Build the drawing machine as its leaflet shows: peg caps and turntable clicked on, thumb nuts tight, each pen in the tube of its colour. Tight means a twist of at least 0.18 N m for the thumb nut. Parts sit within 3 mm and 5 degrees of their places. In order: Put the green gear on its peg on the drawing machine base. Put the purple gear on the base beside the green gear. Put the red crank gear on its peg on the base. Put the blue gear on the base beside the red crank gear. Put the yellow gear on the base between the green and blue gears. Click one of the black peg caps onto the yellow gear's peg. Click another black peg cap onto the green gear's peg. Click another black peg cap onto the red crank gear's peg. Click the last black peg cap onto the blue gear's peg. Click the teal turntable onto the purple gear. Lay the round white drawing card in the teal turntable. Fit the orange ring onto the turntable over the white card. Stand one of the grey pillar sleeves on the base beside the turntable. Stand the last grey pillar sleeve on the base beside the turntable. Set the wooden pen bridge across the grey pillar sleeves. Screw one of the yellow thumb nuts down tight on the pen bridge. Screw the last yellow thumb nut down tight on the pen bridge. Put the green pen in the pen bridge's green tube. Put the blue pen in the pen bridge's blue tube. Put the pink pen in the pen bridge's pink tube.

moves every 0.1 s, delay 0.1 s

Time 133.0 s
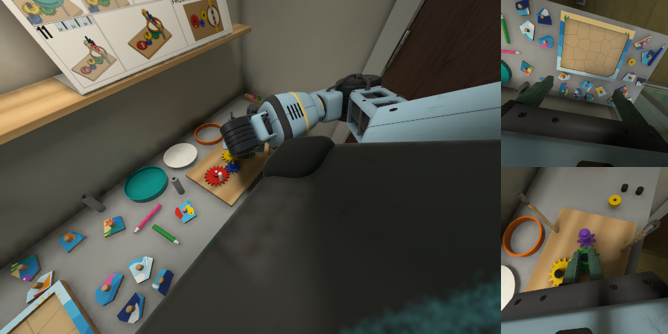C551 R497610359505576565600501491015e565563353 L391565233500600500442500419110e391543164 E445552

hold
R500504500
R500502500
hold
hold
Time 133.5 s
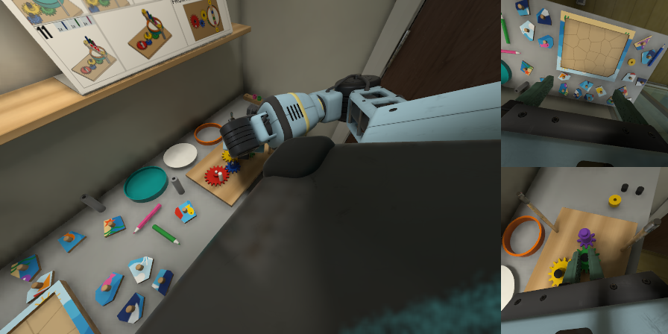C552 R497610359505576565600501491015e565563353 L391565233500600500442500419110e391543164 E445552

R500500500500500500500
hold
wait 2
R500500500500500500515
R500500500500500500509
hold
